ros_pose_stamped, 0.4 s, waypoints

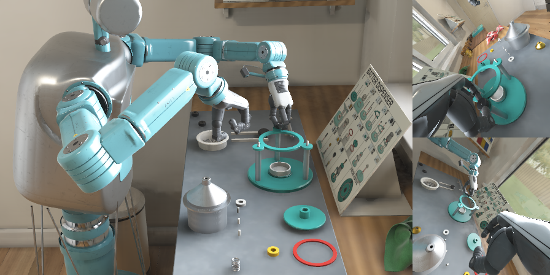R 450 -291 273, 0 0 -100, 77 64 0, 13, tips 17 27 106, 17 67 108, 6 43 74. L 595 60 128, 0 0 -100, -33 95 0, 10, tips 22 -29 107, 18 -64 108, 7 -44 63. Base. Camera 437 -1473 865, -3 89 -45, 100 2 -3
right_pose: {position: {x: 0.4502, y: -0.2912, z: 0.2726}, orientation: {x: 0.424, y: 0.906, z: 0.000, w: 0.000}}
right_gripper: {position: 0.0135}
right_thumb: {thumb_x: 0.0171, thumb_y: 0.0268, thumb_z: 0.1063}
right_index: {index_x: 0.0172, index_y: 0.0670, index_z: 0.1081}
right_middle: {middle_x: 0.0064, middle_y: 0.0435, middle_z: 0.0742}
left_pose: {position: {x: 0.5955, y: 0.0605, z: 0.1284}, orientation: {x: -0.165, y: 0.986, z: -0.001, w: 0.000}}
left_gripper: {position: 0.0098}
left_thumb: {thumb_x: 0.0217, thumb_y: -0.0291, thumb_z: 0.1066}
left_index: {index_x: 0.0184, index_y: -0.0636, index_z: 0.1082}
left_middle: {middle_x: 0.0065, middle_y: -0.0443, middle_z: 0.0630}
base: {forward: 0.0000, left: 0.0000, turn_left: 0.000}

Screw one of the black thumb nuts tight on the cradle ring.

right_pose: {position: {x: 0.4500, y: -0.2913, z: 0.2724}, orientation: {x: 0.424, y: 0.906, z: 0.000, w: 0.000}}
right_gripper: {position: 0.0134}
right_thumb: {thumb_x: 0.0170, thumb_y: 0.0272, thumb_z: 0.1063}
right_index: {index_x: 0.0171, index_y: 0.0669, index_z: 0.1080}
right_middle: {middle_x: 0.0063, middle_y: 0.0435, middle_z: 0.0744}
left_pose: {position: {x: 0.5946, y: 0.0586, z: 0.1274}, orientation: {x: -0.065, y: 0.998, z: -0.001, w: 0.000}}
left_gripper: {position: 0.0000}
left_thumb: {thumb_x: 0.0185, thumb_y: -0.0451, thumb_z: 0.0984}
left_index: {index_x: 0.0209, index_y: -0.0465, index_z: 0.0983}
left_middle: {middle_x: 0.0065, middle_y: -0.0443, middle_z: 0.0629}
